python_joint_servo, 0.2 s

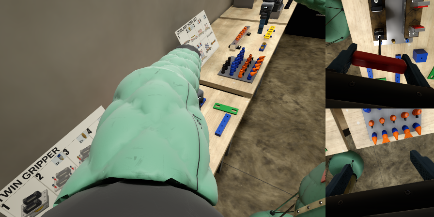R joints 27 98 1 107 -74 114 -161, 512 -672 317, 0 0 -100, 0 -100 0, 110. L joints 144 24 -124 115 -47 68 138, 599 5 260, 1 0 -100, 95 -33 1, 83. Torso joints 480. Base. Camera 376 408 738, 45 -56 -70, -83 -54 -11
right.servo_j([0.479, 1.717, 0.010, 1.870, -1.283, 1.991, -2.817])
right.gripper.move(0.110)
left.servo_j([2.518, 0.427, -2.163, 2.015, -0.815, 1.194, 2.416])
left.gripper.move(0.083)
torso.move(0.480)
base.move(0.000, 0.000, 0.000)

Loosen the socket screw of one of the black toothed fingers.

right.servo_j([0.477, 1.718, 0.012, 1.871, -1.282, 1.990, -2.816])
left.servo_j([2.502, 0.447, -2.118, 2.002, -0.819, 1.239, 2.287])
left.gripper.move(0.060)
